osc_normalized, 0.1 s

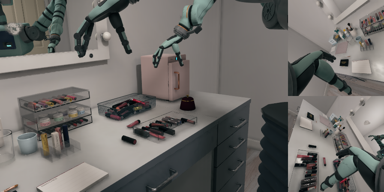R 371 -440 253, 0 0 -100, 100 0 0, 81, tips 13 -10 103, 18 89 104, 3 90 105. L 565 -50 337, 0 0 -100, -100 0 0, 81, tips 13 10 103, 18 -89 104, 3 -89 105. Camera 506 477 365, -4 -97 -24, -100 5 -4

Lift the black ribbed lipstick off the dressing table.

[-0.002, 0.000, 0.002, 0.001, 0.000, 0.000, -1.00, 0.000, 0.000, 0.000, 0.000, 0.000, 0.000, 0.000, 0.000, 0.000, 0.000, 0.001, 0.003, 0.000, -0.001, 0.000, -1.00, 0.000, 0.000, 0.000, 0.000, 0.000, 0.000, 0.000, 0.000, 0.000]
